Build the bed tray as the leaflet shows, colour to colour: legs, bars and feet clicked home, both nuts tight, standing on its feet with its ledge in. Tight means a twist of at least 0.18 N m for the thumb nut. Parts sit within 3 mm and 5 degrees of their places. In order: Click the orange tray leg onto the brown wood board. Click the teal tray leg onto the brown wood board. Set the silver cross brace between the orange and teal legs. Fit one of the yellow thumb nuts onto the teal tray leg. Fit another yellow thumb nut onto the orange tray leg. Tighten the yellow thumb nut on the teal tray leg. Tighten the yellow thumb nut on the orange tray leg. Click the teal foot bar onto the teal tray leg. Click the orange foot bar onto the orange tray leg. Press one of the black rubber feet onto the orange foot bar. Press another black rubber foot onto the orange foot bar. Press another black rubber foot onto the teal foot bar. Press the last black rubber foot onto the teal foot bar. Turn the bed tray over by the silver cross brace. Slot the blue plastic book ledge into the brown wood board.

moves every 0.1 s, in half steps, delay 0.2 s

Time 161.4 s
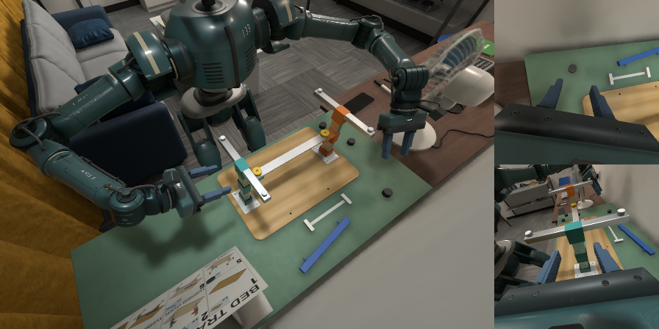C557 R479626321578537550553501415062e374599334 L607649345510586451403497476051e597607445

L506538480500496498500
L503516493
hold
hold
hold
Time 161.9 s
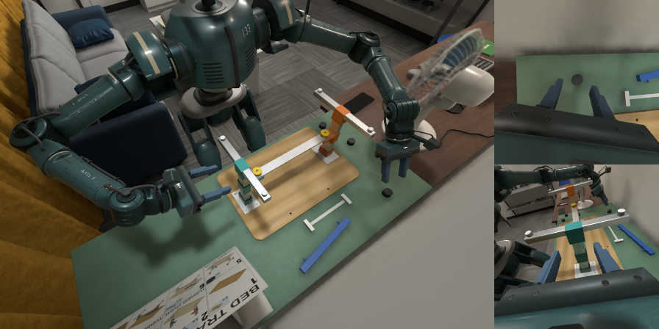C557 R479626321578537550553501415062e374599334 L610662338515586452405500470051e595610439

hold
L502522489500498500500
L502544481
L499552480
L502544483
L503534487
L502530491
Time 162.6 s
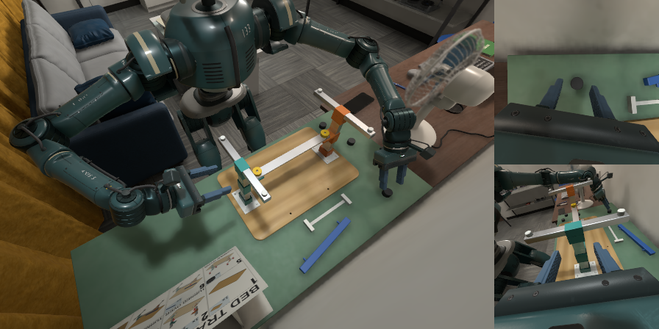C557 R479626321578537550553501415062e374599334 L610670335515587452405500469051e593615434

L503516493
hold
hold
L500500500500500500460
L500500500500500500460
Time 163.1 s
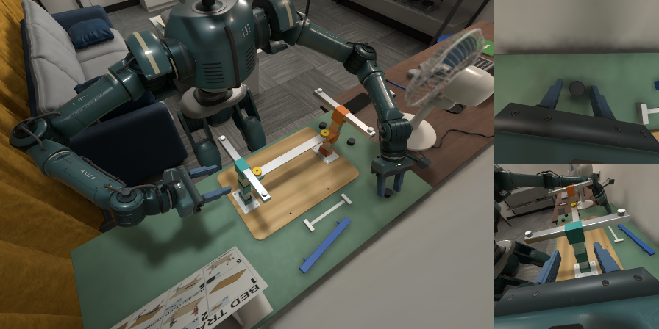C557 R479626321578537550553501415062e374599334 L611675333516587452405500469051e592616432

L500500500500500500460
L498500500500500500460
hold
hold
hold
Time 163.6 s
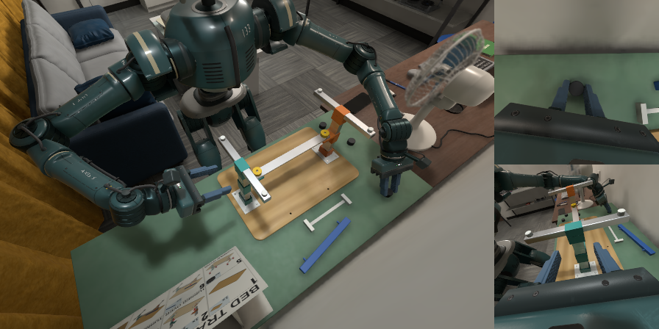C557 R479626321578537550553501415062e374599334 L611675333516586452405500469027e592616433

hold
L500468502
L499436504
L495416513
L492414527e518458525
L486410536500498502500
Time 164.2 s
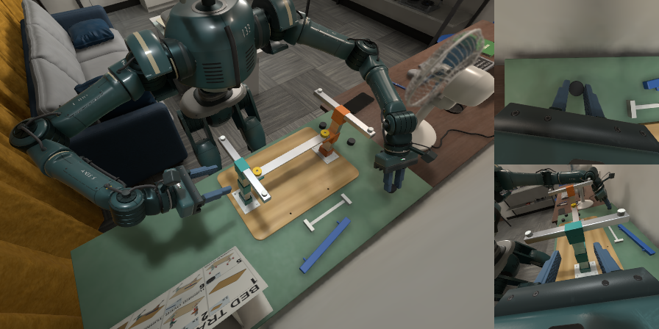C557 R479626321578537550553501415062e374599334 L610664334516586452405500469027e594612435

L481408543
L478408546502496500500
L476408547502496500500
L471410545502496500500
L467412544500496502500
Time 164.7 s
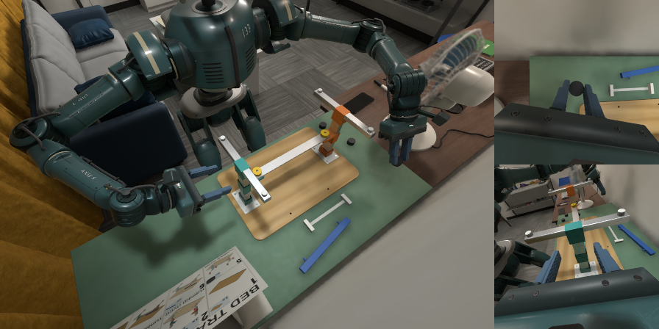C557 R479626321578537550553501415062e374599334 L605639346517587453406500466027e598601445

L463412543500494502500
L458414540500492500500
L449416538502490500500
L441422536502488502500
L427436529500484502500
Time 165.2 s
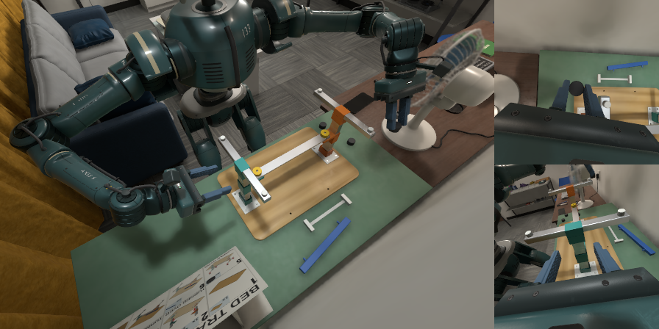C557 R479626321578537550553501415062e374599334 L594615357520587454408500460027e599593450

L422458518500482500500e494466466
L434500499500482500500
L460542485500486500500
L481546488500492502500
L495526495
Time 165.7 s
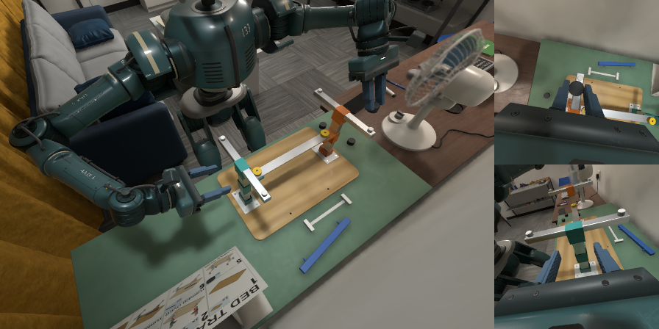C557 R479626321578537550553501415062e374599334 L577609360527586458415501447027e598588443

L498510498
L500504500
hold
hold
hold
hold
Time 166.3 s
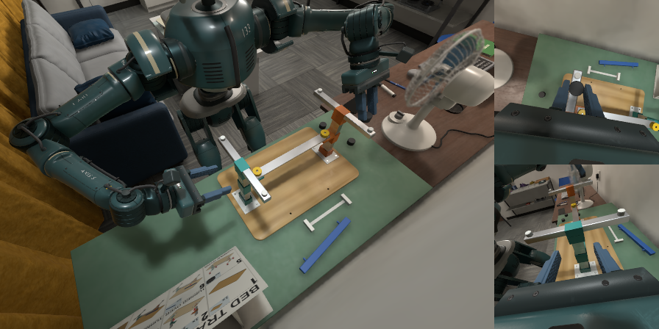C557 R479626321578537550553501415062e374599334 L577613359527587458416500446027e598590443

hold
L511502483
L518506469502500500500
L516510470
L512512481
L506508492500500500500
L502502498
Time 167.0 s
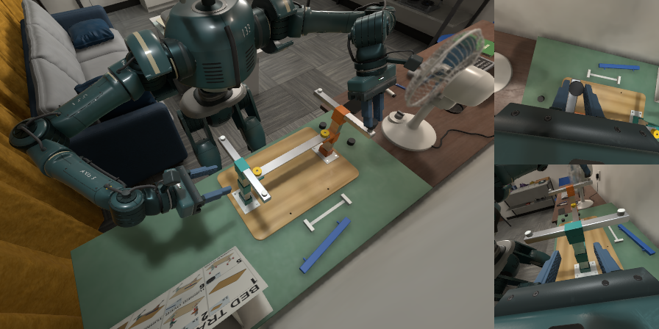C557 R479626321578537550553501415062e374599334 L580615353527587459416501446027e597591439

hold
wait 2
L500502500500500502500
L500506498
L500510500
L500512500
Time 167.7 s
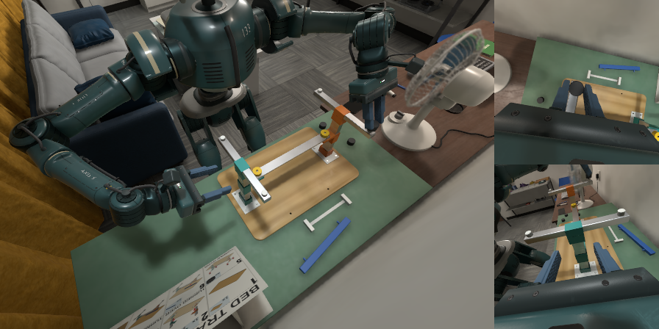C557 R479626321578537550553501415062e374599334 L580616353526588459416500446027e597591439

L500510500
hold
hold
hold
L500504500
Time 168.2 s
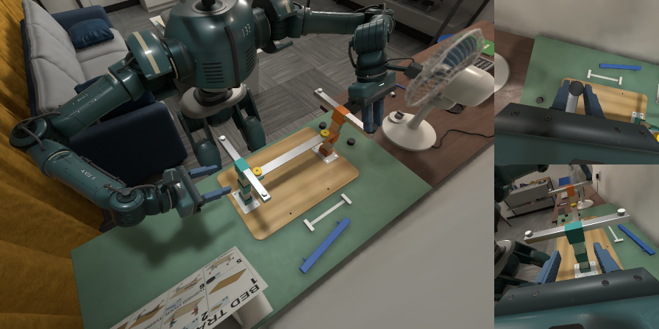C557 R479626321578537550553501415062e374599334 L580618353526588460416500446027e597592439

L500510500
L500514500
L498516500
L498516500
hold
hold
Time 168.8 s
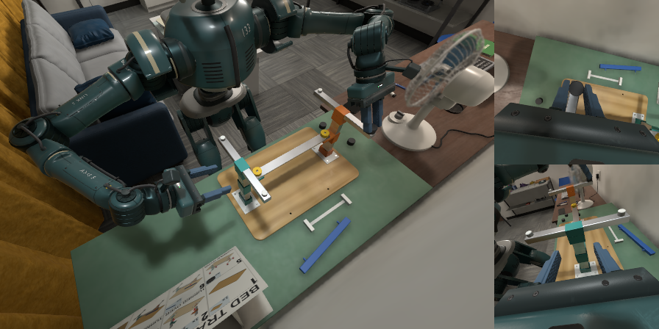C557 R479626321578537550553501415062e374599334 L580619353527587458416500446027e597593440

L498506500
L498498500
L498496500
hold
hold
L498498500500500500524
